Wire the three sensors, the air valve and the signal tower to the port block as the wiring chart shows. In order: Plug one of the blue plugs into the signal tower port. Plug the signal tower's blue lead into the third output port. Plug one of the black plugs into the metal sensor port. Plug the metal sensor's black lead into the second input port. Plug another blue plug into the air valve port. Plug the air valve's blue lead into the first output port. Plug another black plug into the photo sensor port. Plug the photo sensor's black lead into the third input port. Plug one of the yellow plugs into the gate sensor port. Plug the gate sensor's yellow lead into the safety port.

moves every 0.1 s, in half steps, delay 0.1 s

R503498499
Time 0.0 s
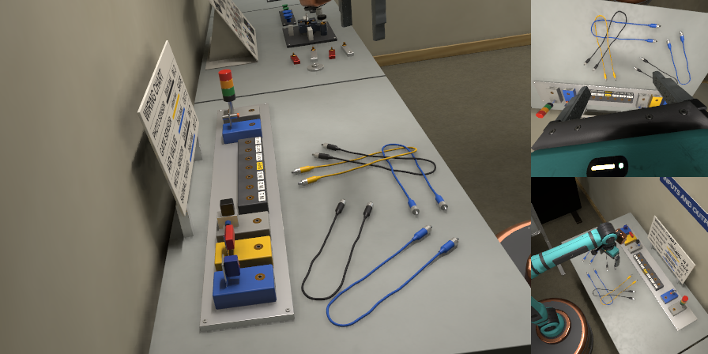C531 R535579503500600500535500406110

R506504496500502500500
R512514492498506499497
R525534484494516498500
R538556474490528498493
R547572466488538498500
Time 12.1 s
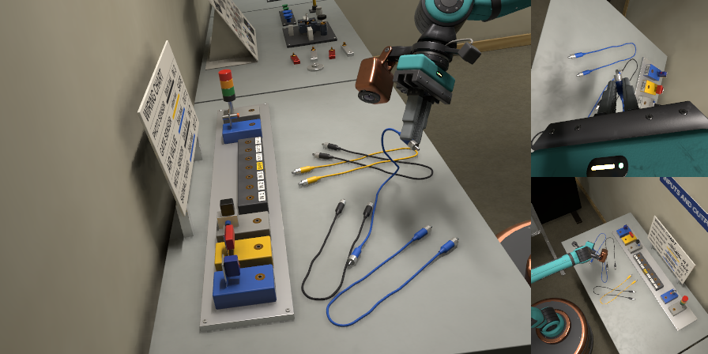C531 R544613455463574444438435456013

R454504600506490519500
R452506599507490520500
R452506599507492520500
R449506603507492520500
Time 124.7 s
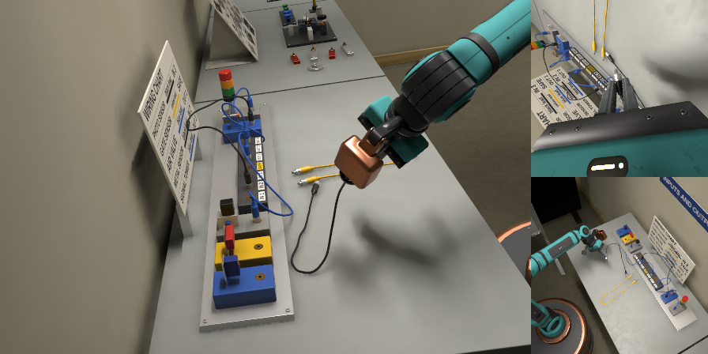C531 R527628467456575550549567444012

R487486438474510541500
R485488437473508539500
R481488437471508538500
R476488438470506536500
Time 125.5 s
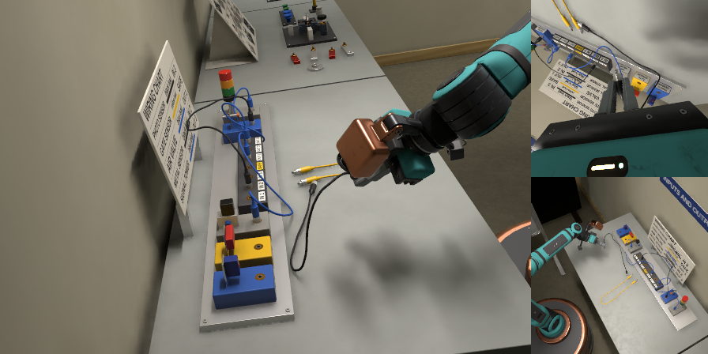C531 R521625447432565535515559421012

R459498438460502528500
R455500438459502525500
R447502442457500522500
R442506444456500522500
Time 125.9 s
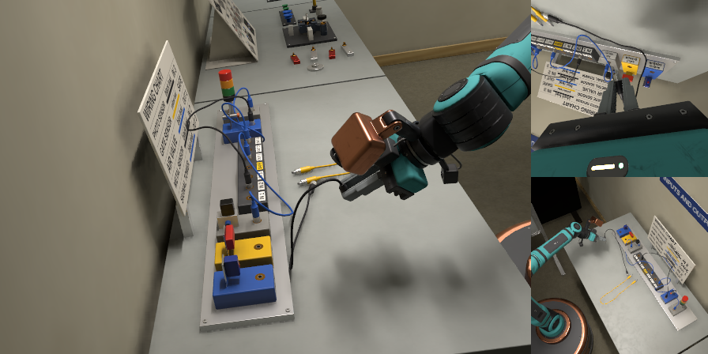C531 R515625437423559523505542410012

R435508446454498519500
R430510446453498517500
R423512448453498512500
R416516451456496509500
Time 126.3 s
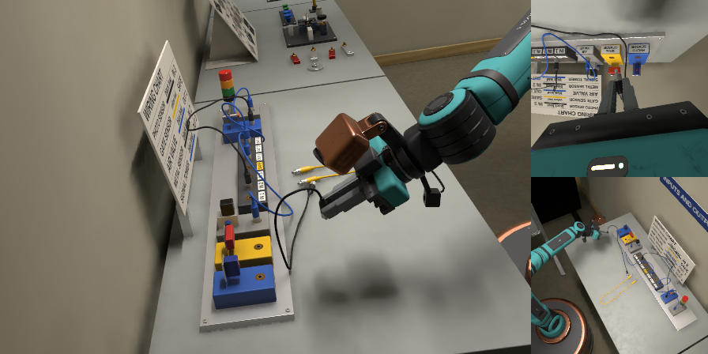C531 R503626427416554508502517401012

R407522459465496508500
R401530467476498506500
R401540478486498503500
R409546487
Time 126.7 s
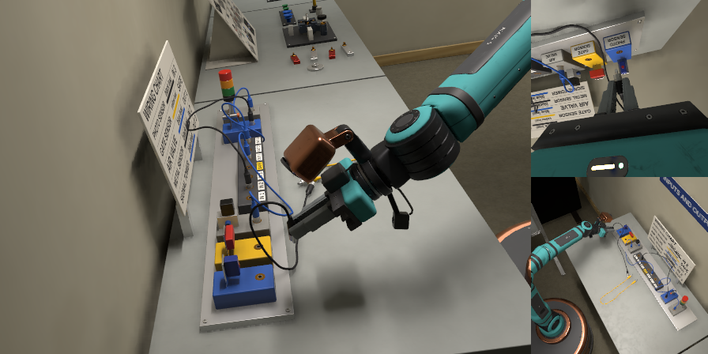C531 R491630421415552497503500400012

R429544495
R453536500
R476522502
hold
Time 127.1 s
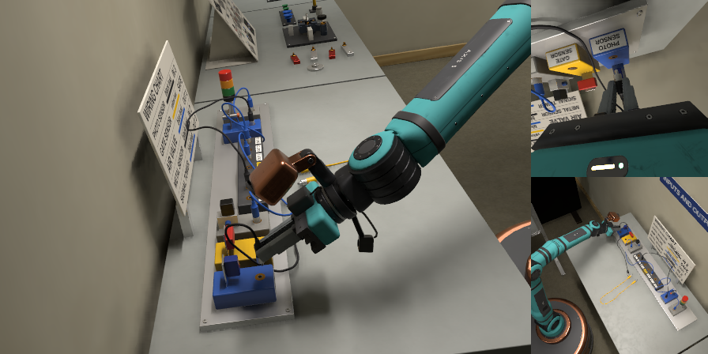C531 R477637420414551495503496400012

hold
hold
hold
hold
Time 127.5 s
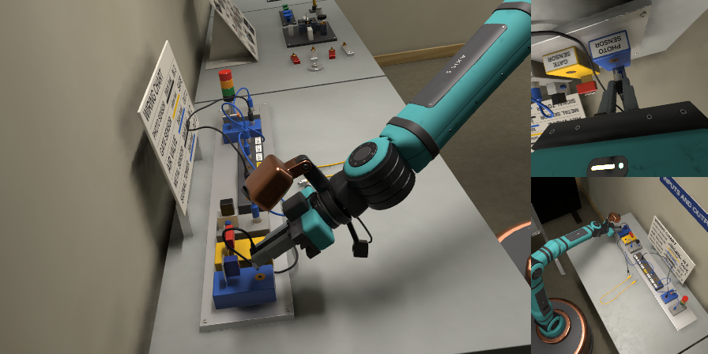C531 R477639420414551495504497400012

hold
hold
R501498503
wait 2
R502500501
R502502501
R503506499
R504510501
R504512501
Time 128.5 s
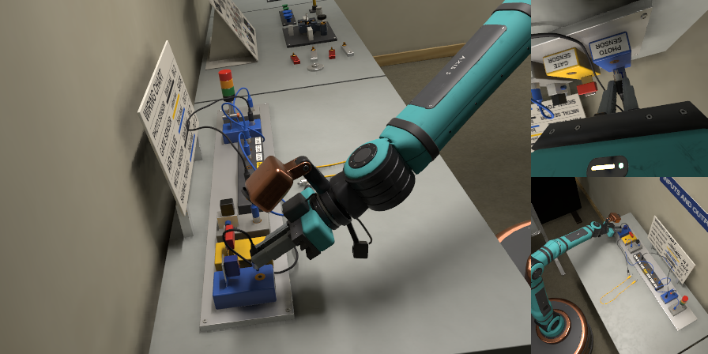C531 R477639420414551495504497400012

R504512501
R502510501
R502510501
R504510501
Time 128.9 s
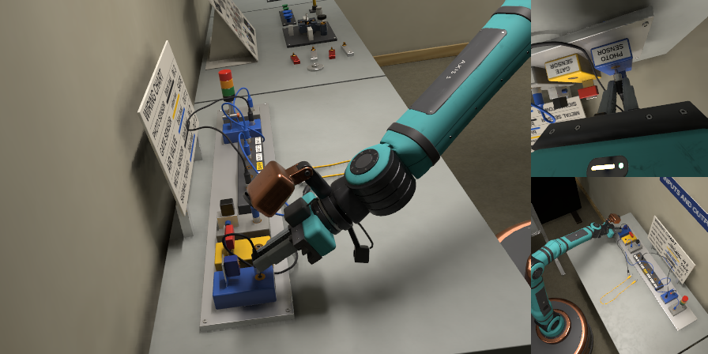C531 R477641420414551495504497400012

R504508501
R502510501
R502510501
R502512501
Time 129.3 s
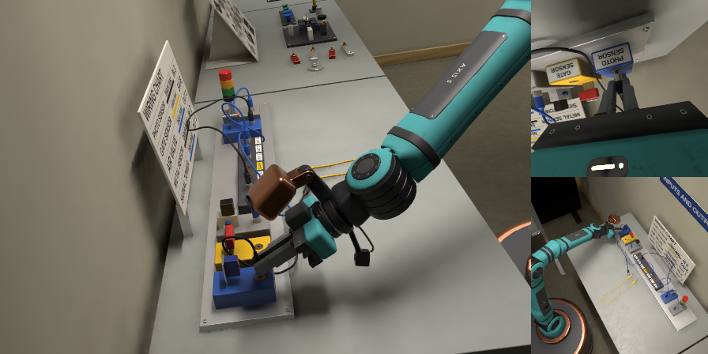C531 R477643420414551495504496400012

R502514501
R502516501
R502518501
R502518501
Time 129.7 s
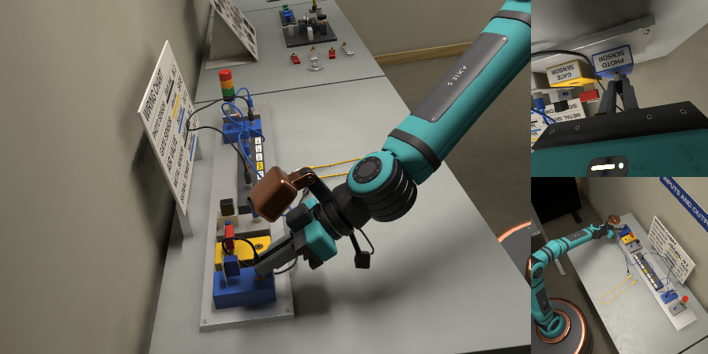C531 R477644420414550495504497400012

hold
hold
hold
R501506503
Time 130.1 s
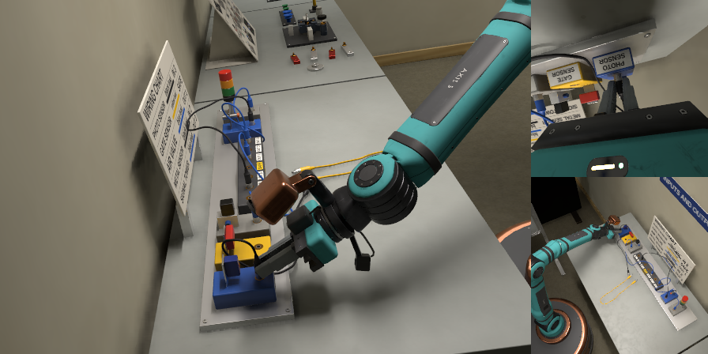C531 R477644420413550495504497400012

R502500501
R502496501
R502492501
hold
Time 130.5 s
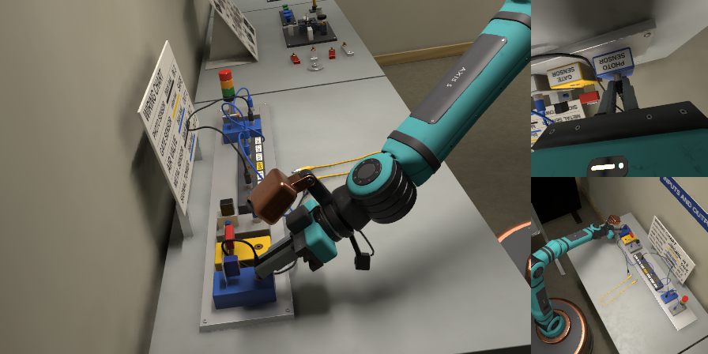C531 R477644420414551495503497400012

hold
hold
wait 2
R502496501500500500500
hold
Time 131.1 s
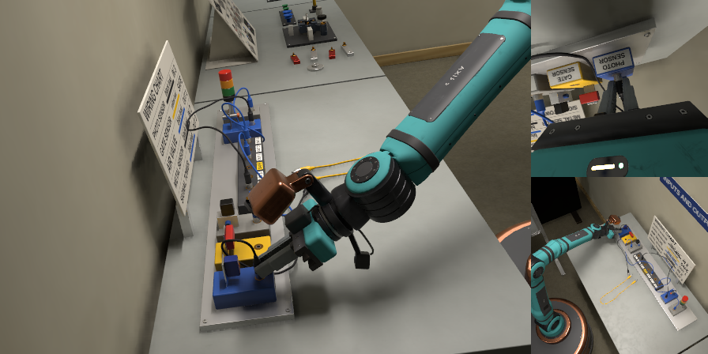C531 R477644420415552495503497400012

hold
hold
R502498501
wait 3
R502498501500500500515
hold
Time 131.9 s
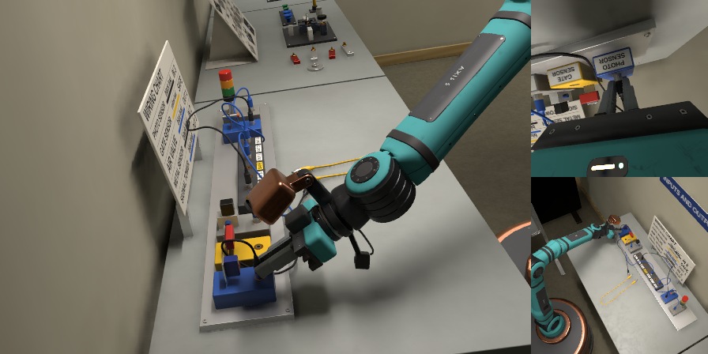C531 R477644420415552496503497400012

hold
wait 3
R512488502
R528478506499500502500
R551460517
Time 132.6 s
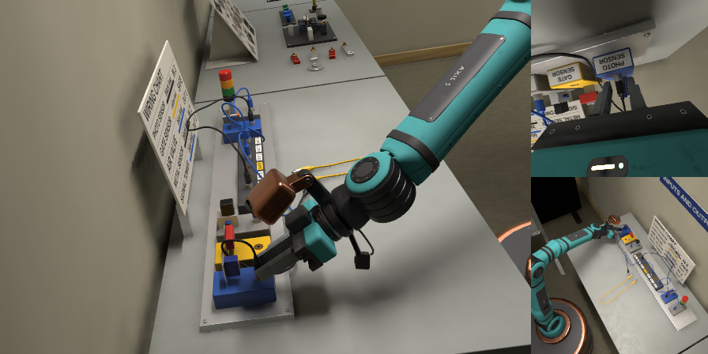C531 R477644420415552496503497400027

R572448531502500501500
R582444550509502499500
R583444563520502499500
R574452570531504497500
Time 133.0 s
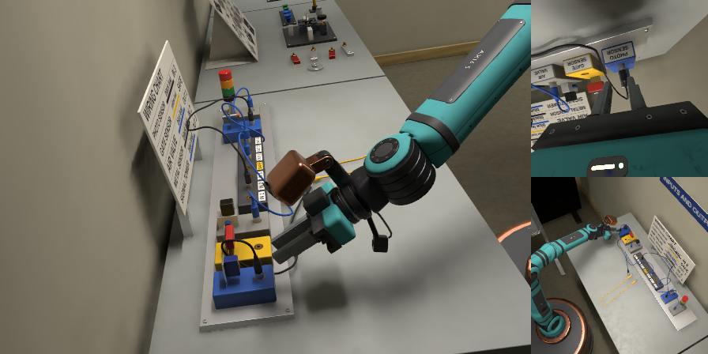C531 R486638423414551496503498400027

R563458573541504494500
R550468572544506491500
R539474572547506488500
R533478570546504485500
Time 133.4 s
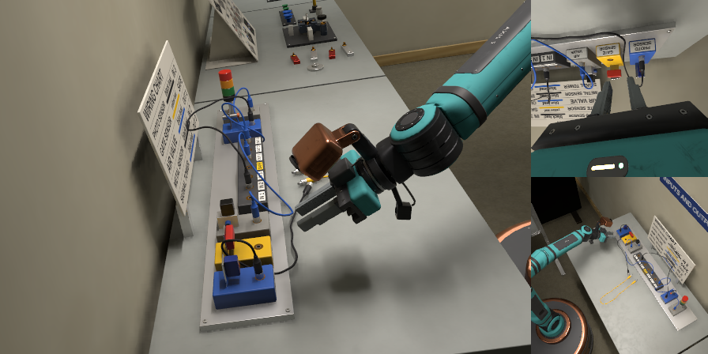C531 R497631434415553507502516401027

R530480569546504481500
R526482567544502478500
R522484566543502476500
R518488565542500473500
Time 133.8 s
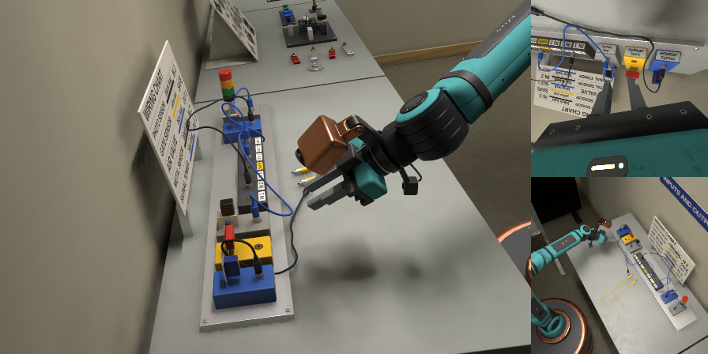C531 R502628446422557524503543410027

R517490564541500471500
R515494563537498469500
R513496562536496467500
R511498562534496466500
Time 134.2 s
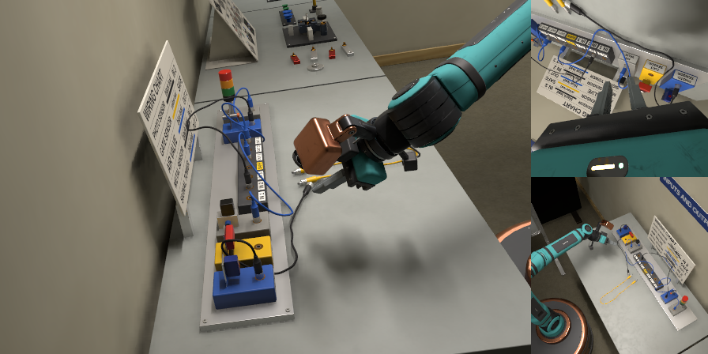C531 R504627455429561535510558419027

R509498561533494463503
R510498559529494462500
R511500557528492459500
R511502557524492458496
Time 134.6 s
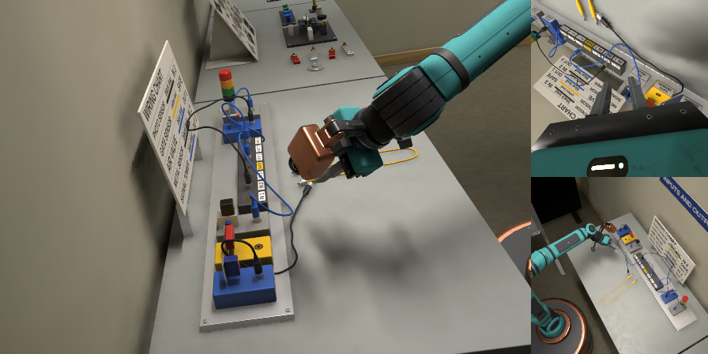C531 R505627464441567545525568431030

R507504554522490457500
R506506553521488456500
R504508551517488455500
R503506548514486456500
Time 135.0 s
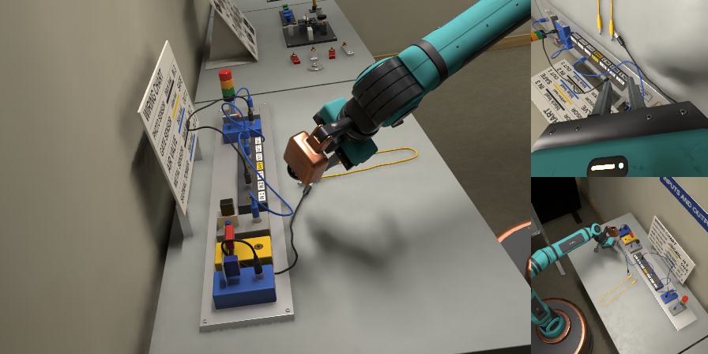C531 R507628473454573551545568442026

R503508548512486456500
R501512548511484455503
R500514545508482456500
R498516544504482455497
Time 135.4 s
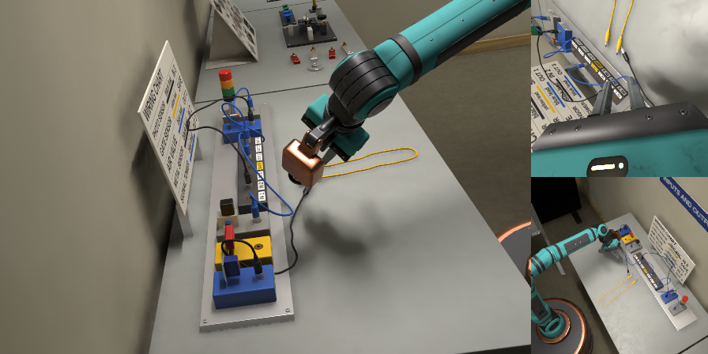C531 R507630481470579554567557453029

R499516542502482456500
R495520541500480455500
R496522539498480454500
R494524538495478456500
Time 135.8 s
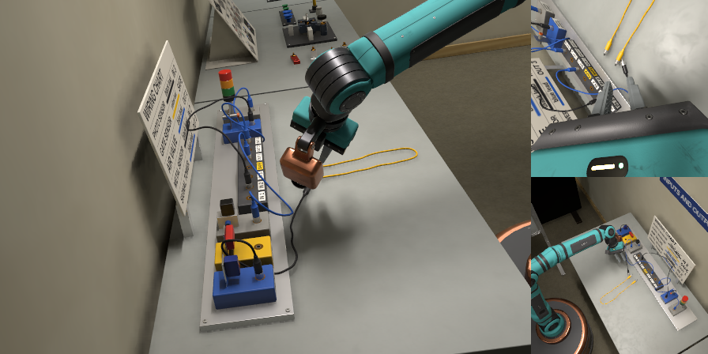C531 R506632487483583552581542460026

R493524536493478457500
R491528535492476459500
R489532534489476460500
R486544531490478464500
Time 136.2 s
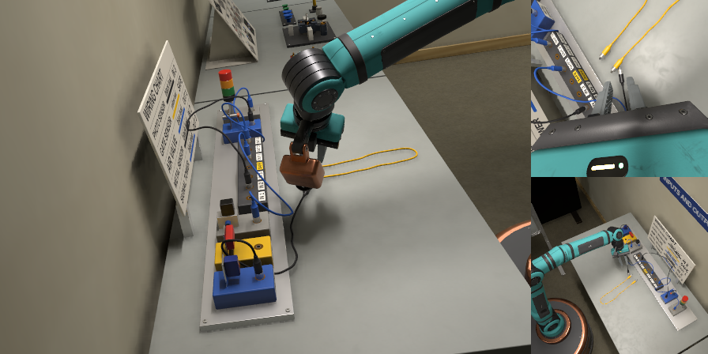C531 R505637493497587548593520470026

R481554527490482471500
R482554519493488480500
R484546509
R490528503
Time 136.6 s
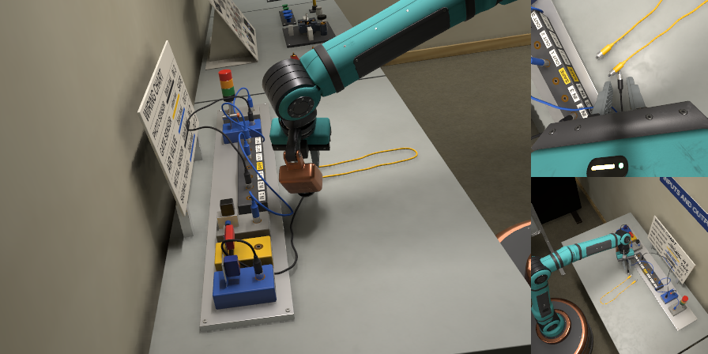C531 R502644497507590544598502480026

hold
hold
hold
hold
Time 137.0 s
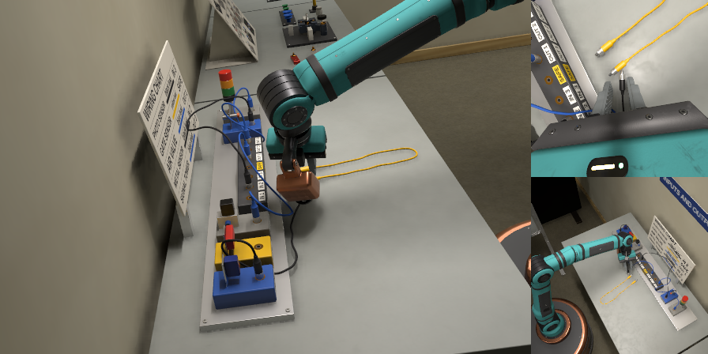C531 R501648498509590543598500481026

hold
hold
R503498499
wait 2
R503500499
R503504499
R503506499
R503510499
R502512501
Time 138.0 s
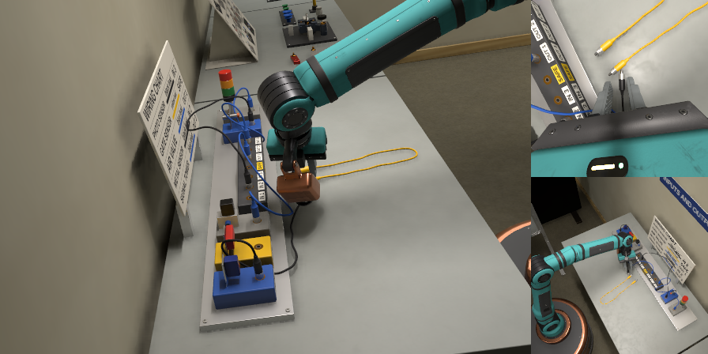C531 R501649497509590543598500481026

R504512501
R504512501
R504512500
R504514500
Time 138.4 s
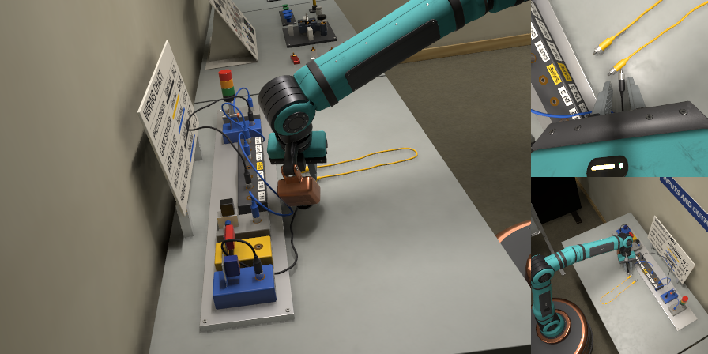C531 R501651497509590543598500481026

R503514499
R503514499
R502514501
R502512501
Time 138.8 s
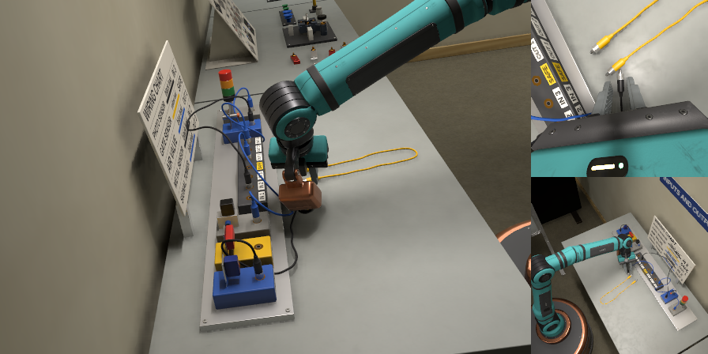C531 R501654497509590543598500481026

R502512501
R502512501
R504512500
R504512500
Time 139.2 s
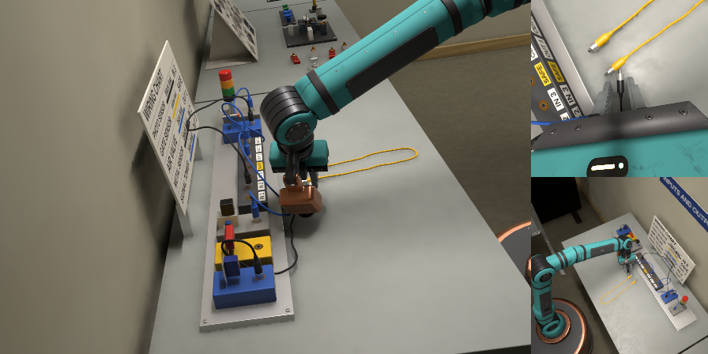C531 R501656498509590543598500481026

R504508500
R502504501
hold
hold
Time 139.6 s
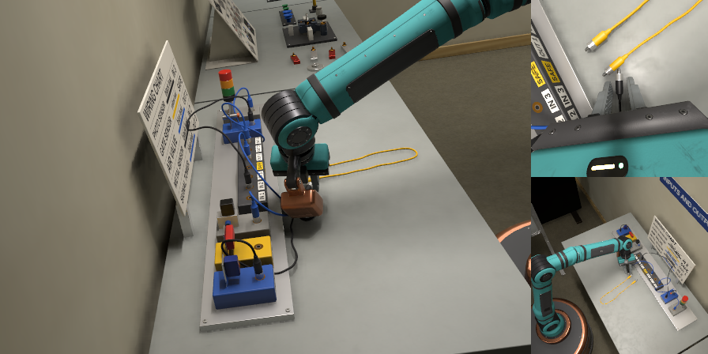C531 R502658498509590543598500481026

hold
R503498499500500500474
hold
hold
hold
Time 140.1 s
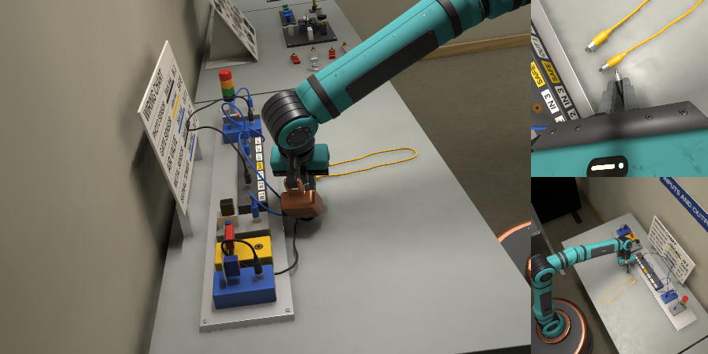C531 R502658498509590543598500481013

hold
hold
R502492501
R504484501
R507470503
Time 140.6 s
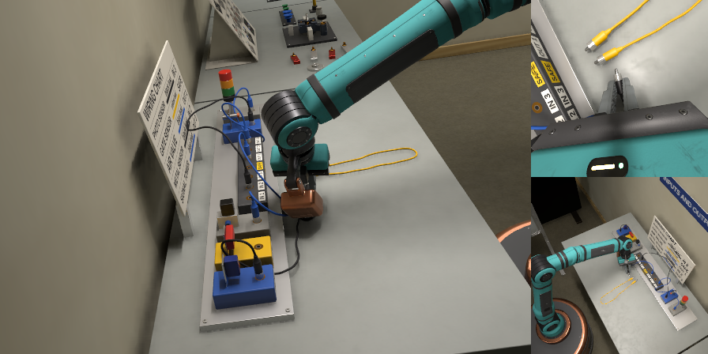C531 R502658498509590543598500481012

R512454502497500501500
R518442504491500501500
R520436503480502501500
R521440501469504503500
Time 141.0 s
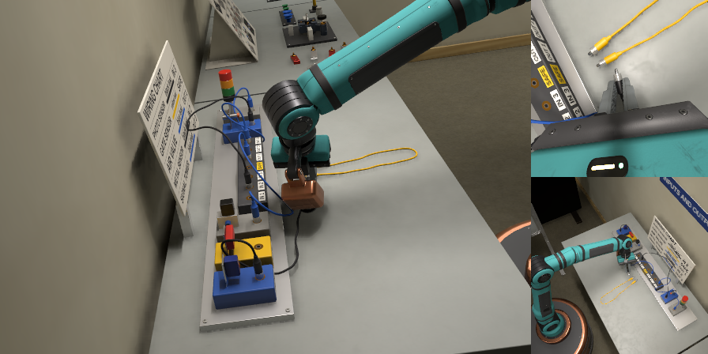C531 R503651498508591541598500481012

R522446500460504504500
R520454499455506507500
R518462498452506510500
R513466499451508511500
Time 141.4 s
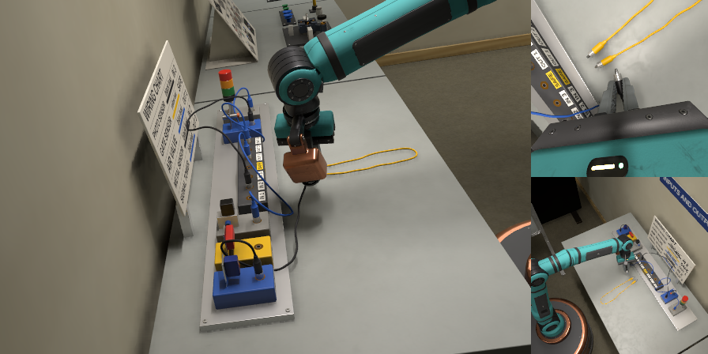C531 R506643498507597521598498479012

R511470498452508514500
R510474497453510517500
R507478498453512517500
R505480498454514519500
